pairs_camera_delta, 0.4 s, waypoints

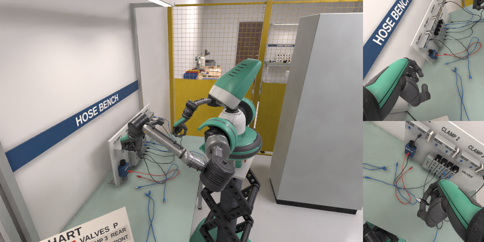R -7 107 1346, 16 97 16, -97 12 21, 0, tips 19 35 106, 19 56 108, 7 45 63, -11 43 56, -22 42 51. L -201 149 912, 1 92 40, 57 32 -75, 10, tips 17 -29 106, 18 -65 108, 6 -44 74, -10 -40 66, -21 -39 59. Base. Camera 886, -1 -92 -40

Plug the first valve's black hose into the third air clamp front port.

R: position x=-52 y=-52 z=+55 rotation rx=+2.8 ry=+24.3 rz=+12.5 grip=+1 thumb thumb_x=+2 thumb_y=+19 thumb_z=-12 index index_x=+4 index_y=-17 index_z=-12 middle middle_x=+0 middle_y=+0 middle_z=+0 ring ring_x=+0 ring_y=+0 ring_z=+0 little little_x=+0 little_y=+0 little_z=+0 | L: position x=+0 y=+0 z=+0 thumb thumb_x=+0 thumb_y=+1 thumb_z=+0 index index_x=+0 index_y=+0 index_z=+0 middle middle_x=+0 middle_y=+0 middle_z=+0 ring ring_x=+0 ring_y=+0 ring_z=+0 little little_x=+0 little_y=+0 little_z=+0 | base forward=+0 left=+0 turn_left=+0.0
